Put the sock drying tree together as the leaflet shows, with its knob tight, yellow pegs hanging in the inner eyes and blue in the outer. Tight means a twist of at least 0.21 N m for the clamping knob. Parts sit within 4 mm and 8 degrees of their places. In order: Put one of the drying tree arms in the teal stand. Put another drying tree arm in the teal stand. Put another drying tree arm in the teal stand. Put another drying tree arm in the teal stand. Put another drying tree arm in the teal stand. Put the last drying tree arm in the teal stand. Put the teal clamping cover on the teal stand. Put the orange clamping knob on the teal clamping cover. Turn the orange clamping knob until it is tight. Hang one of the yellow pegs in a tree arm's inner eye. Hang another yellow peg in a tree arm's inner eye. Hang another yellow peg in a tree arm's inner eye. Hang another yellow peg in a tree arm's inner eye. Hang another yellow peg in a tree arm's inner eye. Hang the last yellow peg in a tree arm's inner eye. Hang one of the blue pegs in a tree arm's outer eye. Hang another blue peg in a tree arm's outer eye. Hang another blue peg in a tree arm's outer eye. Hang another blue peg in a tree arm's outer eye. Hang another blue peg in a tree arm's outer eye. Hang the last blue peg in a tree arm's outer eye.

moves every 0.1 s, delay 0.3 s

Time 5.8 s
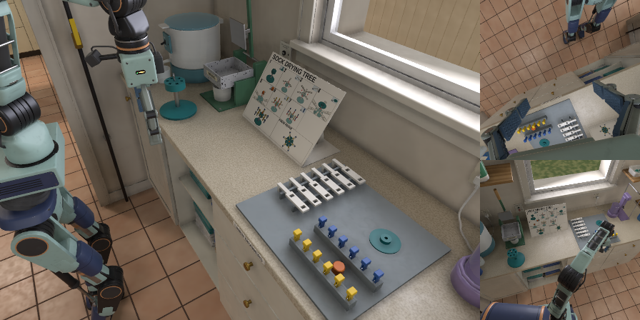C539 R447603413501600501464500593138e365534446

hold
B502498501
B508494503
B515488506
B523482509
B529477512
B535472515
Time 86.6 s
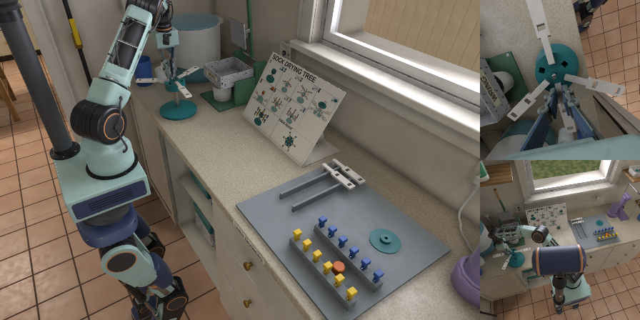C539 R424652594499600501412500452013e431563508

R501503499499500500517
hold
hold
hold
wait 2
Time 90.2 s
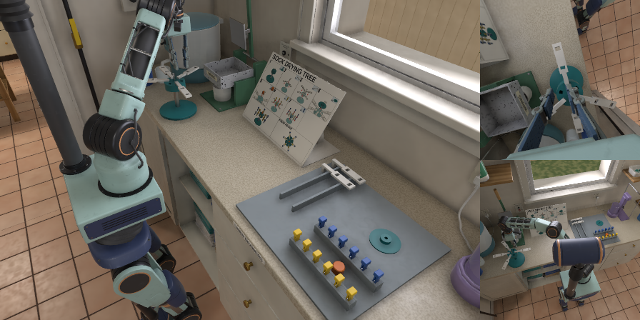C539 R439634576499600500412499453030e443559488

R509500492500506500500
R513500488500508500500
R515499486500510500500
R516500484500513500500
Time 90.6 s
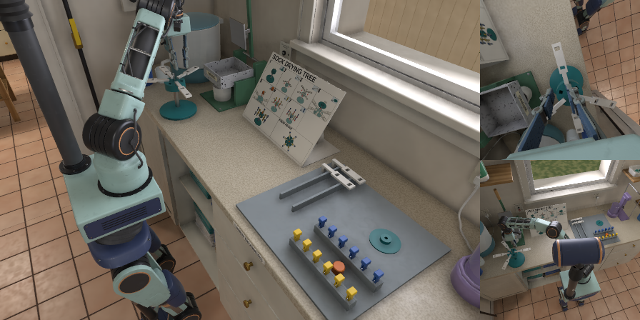C539 R440634576499600500411499454030e443559488

R518499482500515500500
R519500482500517500500
R519500482500517500500
R518500483500517500500
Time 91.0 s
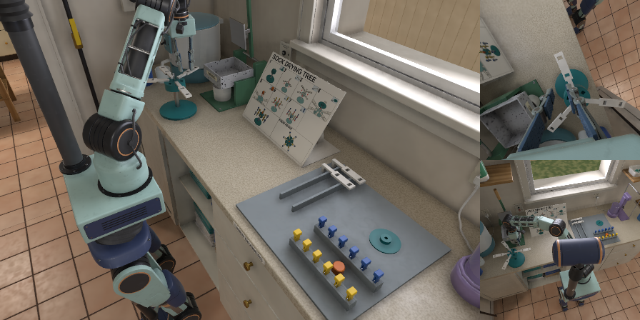C539 R446634570500600500405500469030e445554482

R518500484500517500500
R517500485500517500500
R516500485499517500500
R515500485499518500500
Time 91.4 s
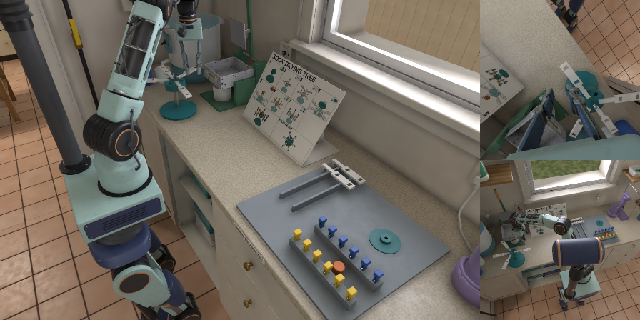C539 R454634562500600501400500494030e446549475

R515500485500518500500
R516500485500517500500
R515500486500517500500
R514500487500517500500
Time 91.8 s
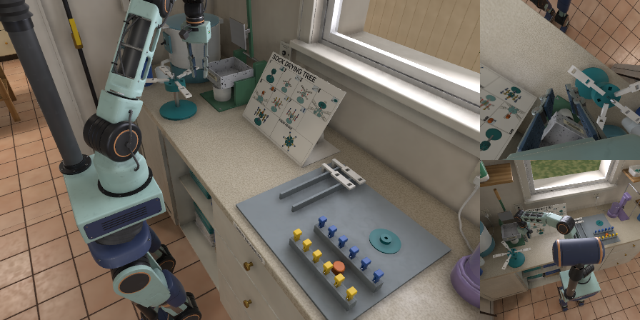C539 R462634555500600501402500521030e447546470

R514500486500517500500
R515500486500517500500
R515500486500518500500
R514500487500518500500
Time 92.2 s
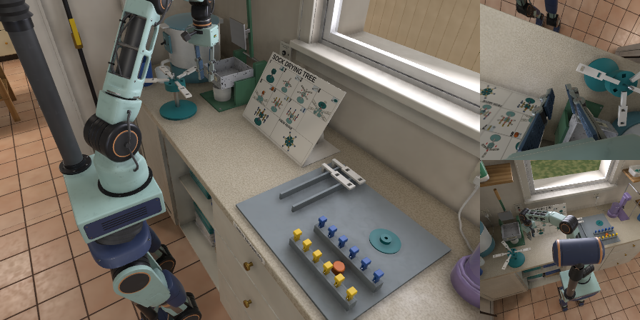C539 R468634549500600501411499546030e446543466

R514501487499517500500
R514500487499517500500
R513500487500517500500
R513500486500517500500
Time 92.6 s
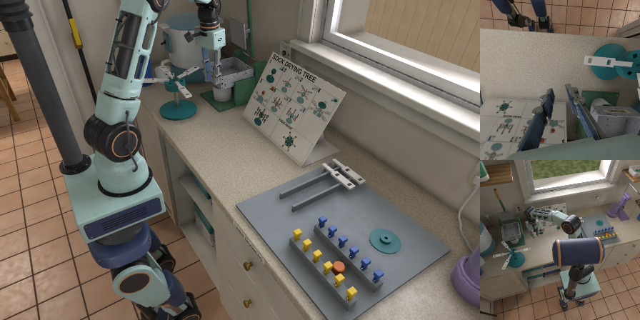C539 R474634542500600502427499568030e445541462

R514500486500517500500
R514499487500517500500
R514500487500517500500
R515500486500517500500
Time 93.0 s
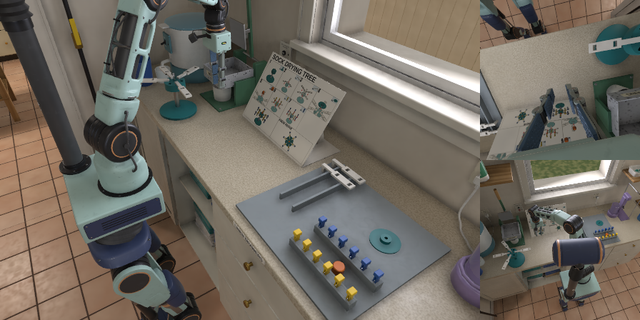C539 R481634536500600501447499585030e445540459

R515500487500517500500
R514500487500518500500
R514500487499517500500
R515500486499517500500
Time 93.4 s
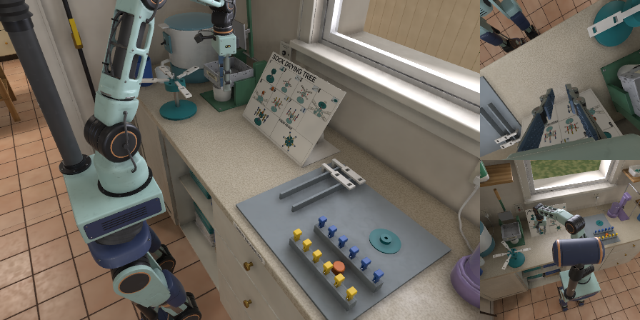C539 R487634530500600501471499596030e445539457

R515501486500518500500
R515501486500518500500
R515501487500517500500
R515501487500517499500
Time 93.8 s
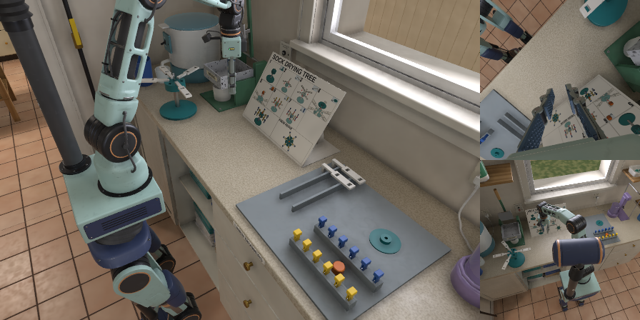C539 R493634524500600501498499600030e445538455

R515501487500517499500
R516501486500517500500
R518502486500517500500
R518502487500517500500
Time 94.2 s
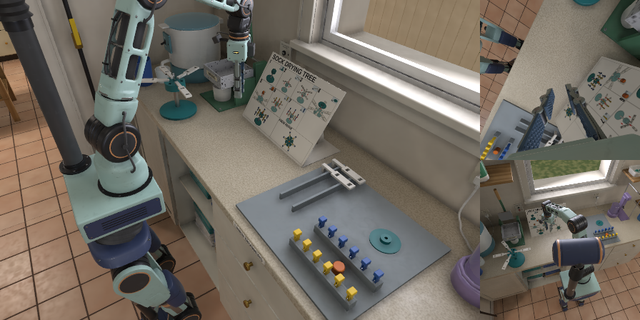C539 R500635518501600501525499597030e446538454

R518502486500518500500
R518503485500517500500
R519503485500517500500
R521503485500518500500
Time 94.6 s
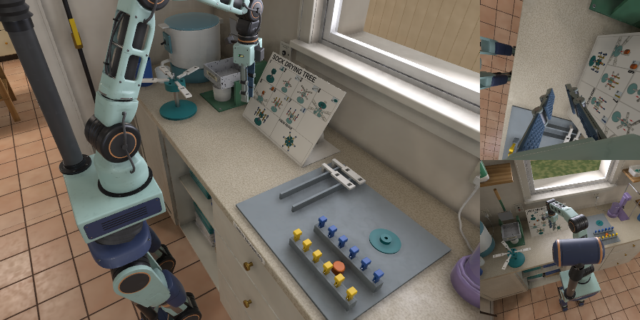C539 R507635512501600501549499587030e447538453

R523504484499517500500
R524505483499517500500
R526505482500516500500
R531506480500512499500
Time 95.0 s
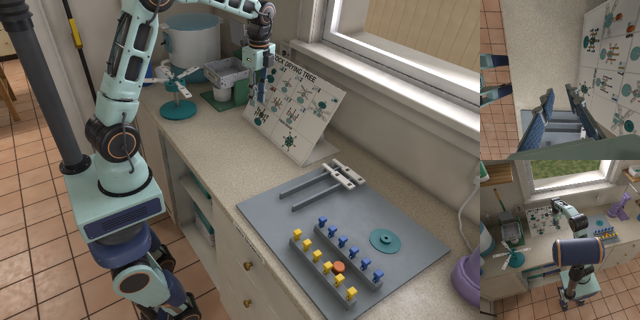C539 R515637505501600501571499571030e450539453

R536508478500507499500
R539510477500503500500
R542512476
R542513477e530518496
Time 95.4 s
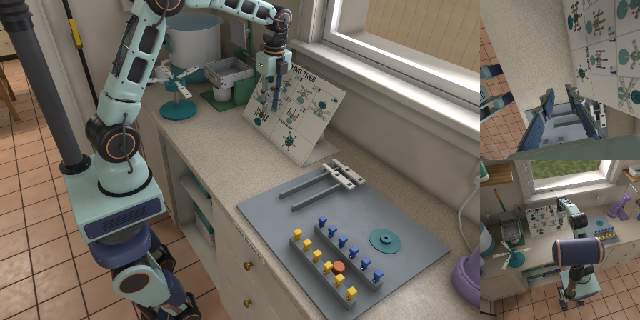C539 R527639497501600500585500553030e456542453

R542513479
R543513479
R542515480
R541519480
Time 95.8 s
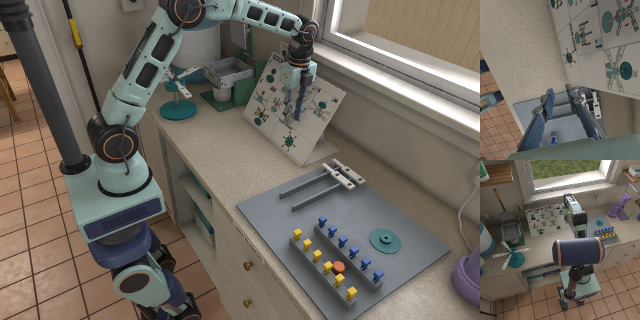C539 R545644486500600499586500550030e468549453

R539524482
R531530485
R523534489
R514534494
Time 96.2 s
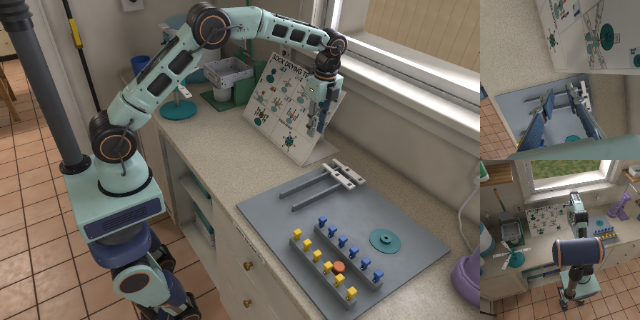C539 R563651477500600500586500550030e482562451

R507531497
R502523500
R500515500
R500508500
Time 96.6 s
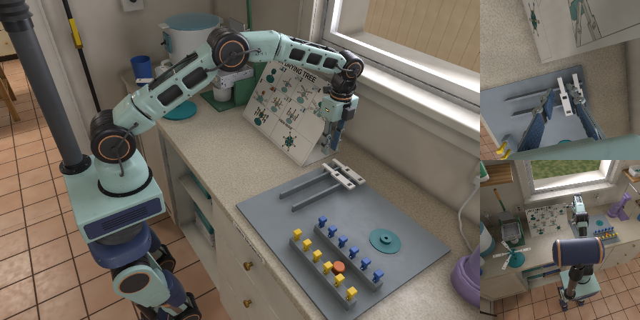C539 R574665472500600500586500550030e492574450

R500505500
R500503500
hold
hold
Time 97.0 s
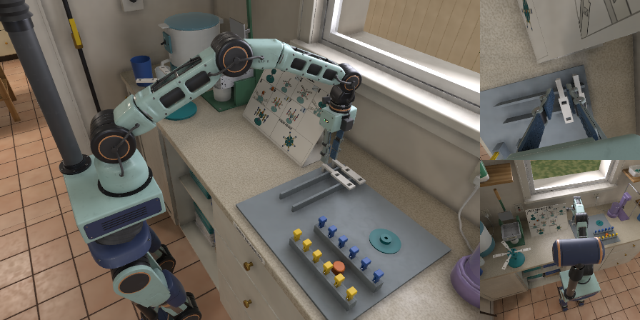C539 R575672471501600500586500550030e493577451

R499500500
hold
hold
hold
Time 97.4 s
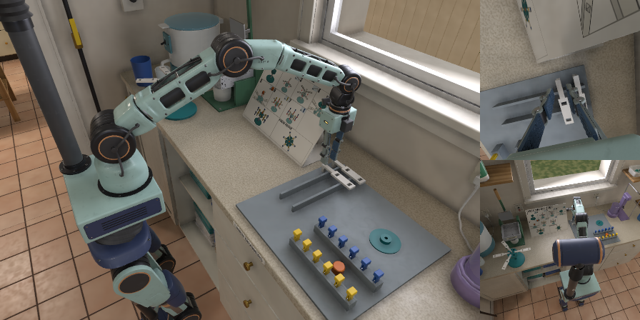C539 R575673471501600500586500550030e493577451

R500506500
R500511500500501500500
R500514499
R499513499
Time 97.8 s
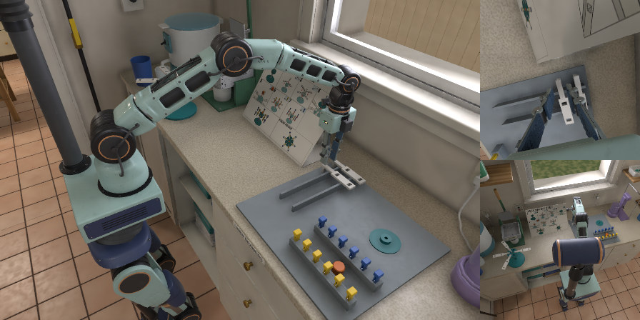C539 R574674471501600500586499550030e493577451

R499511500
R500508500
R500505500
hold
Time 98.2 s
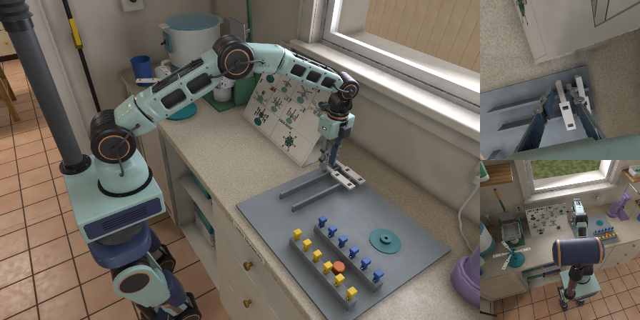C539 R574679471501600499587500550030e494579451

R500501500
hold
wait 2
R500500500500500500470
hold
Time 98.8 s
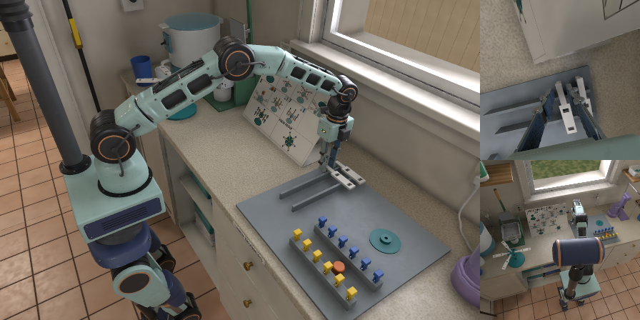C539 R574681471501600500587499550030e495579451

hold
hold
hold
hold
hold
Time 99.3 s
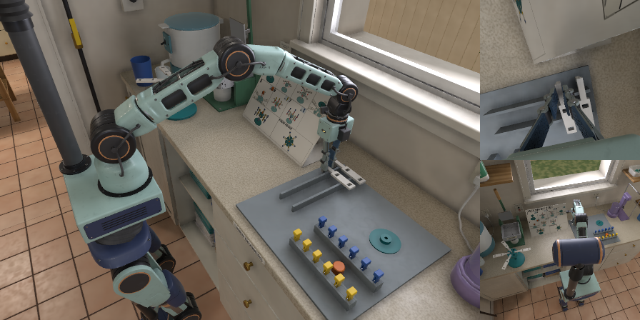C539 R574681471501600500587500550013e495580451

hold
R500493500
R500486500
R500478500
R500472501
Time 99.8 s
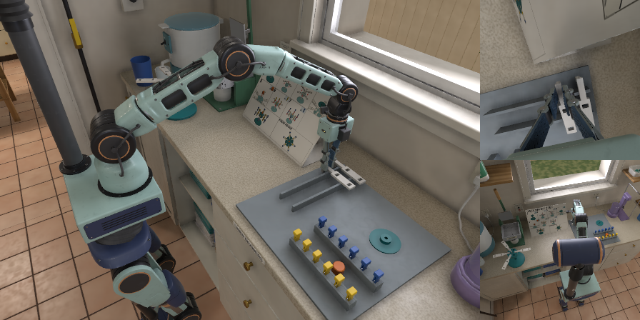C539 R574681471501600500587499550013e495580451

R497466502
R493462504
R485460508
R477461513
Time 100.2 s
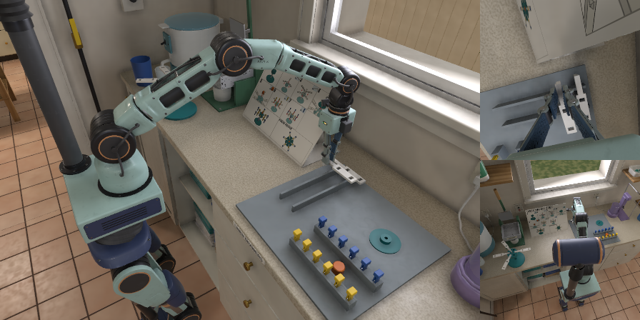C539 R574672471501600500587499550013e493576451

R468468517499498501500
R462476521499495501500
R460483522500494501500
R460486522500493501500
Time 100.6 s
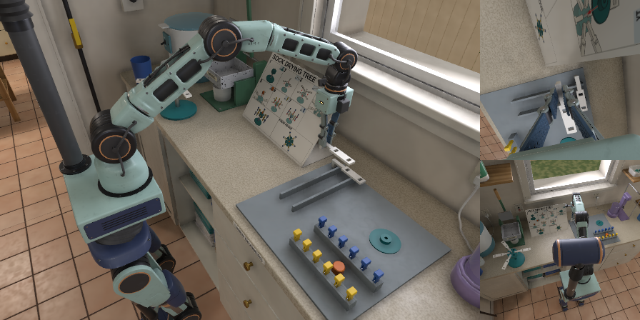C539 R568656475501600500587499550013e485565451

R459488523500492501500
R458488523500492501500
R459488523500491500500
R459487524500490501500
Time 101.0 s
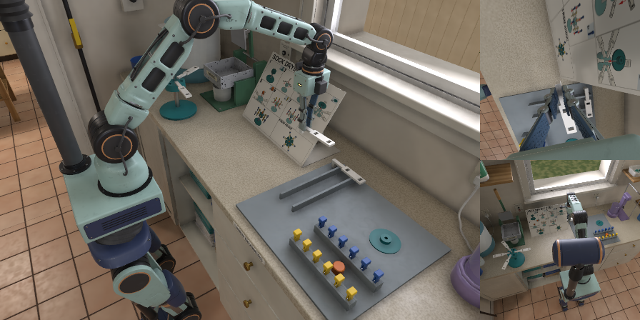C539 R551647484501600500582499557013e472553453

R458487524500490501500
R458488524499490501500
R458489525499490501500
R459490527500489501500
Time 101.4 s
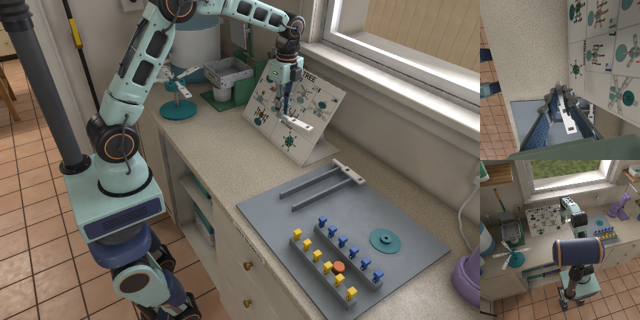C539 R533641495501600500573499568013e460544453

R459491528500489501500
R460492528500489500500
R461493529500489500500
R462493530500489501500
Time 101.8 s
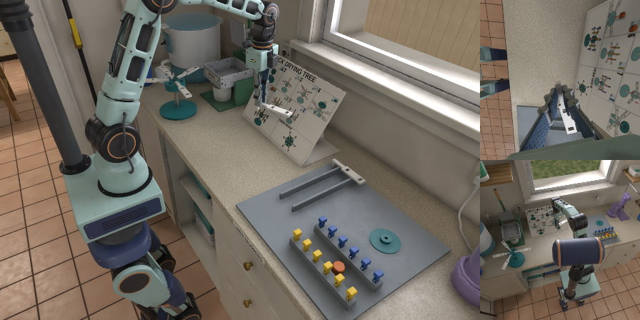C539 R515637506501600500562500579013e450540453

R462494532500489501500
R464495533500489501500e496502508
R465497534500489500500e498503510
R466498534501490500500
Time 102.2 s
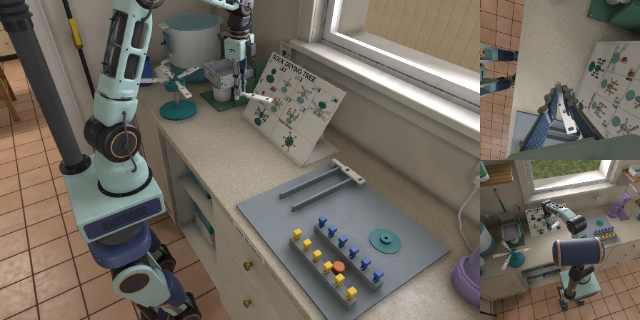C539 R497633519501600499548500588013e444538455

R465498536501490501500
R467498536501490501500
R468499537500490500500
R468500537500491500500
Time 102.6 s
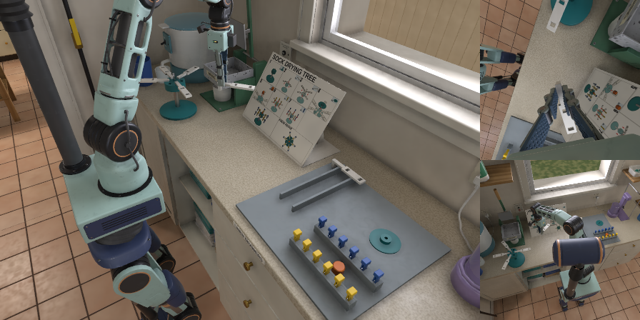C539 R482632535501600499533500595013e442539460

R467500538501491500500
R468500538501491500500
R468499538501492500500
R469500538500494500500
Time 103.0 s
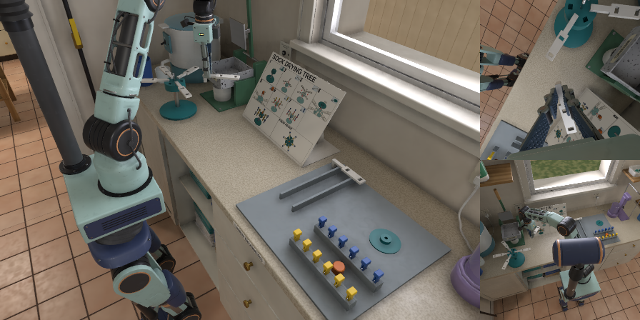C539 R468631551501600499518501598013e441544470

R469501538500496500500
R469503538501497500500
R473510533
R479517526
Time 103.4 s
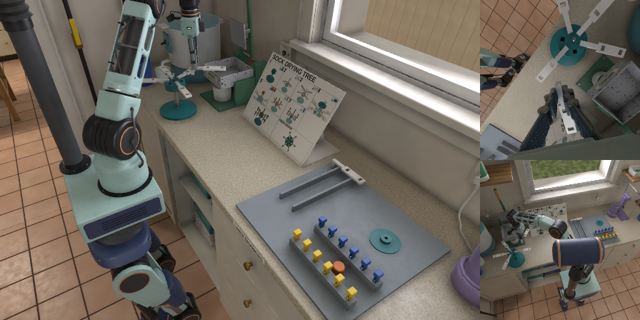C539 R454631568501600499507501600013e439552482

R487523517
R494525508
R498520502
R500513500
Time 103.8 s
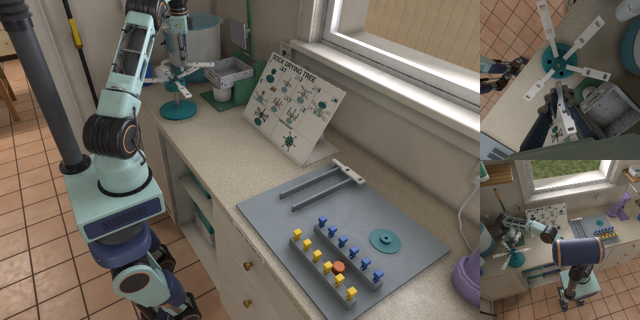C539 R442635582501600500504500600013e434564495

R500507500
R500504500
R500502500
R500501500
